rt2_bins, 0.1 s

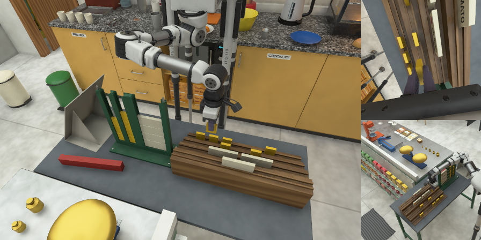R 647 195 177, 0 0 -100, 100 0 0, 11. Base. Camera 1222 302 803, -65 -27 -71, -32 95 -6

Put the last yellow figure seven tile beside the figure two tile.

0 128 128 147 128 128 128 255 128 128 128
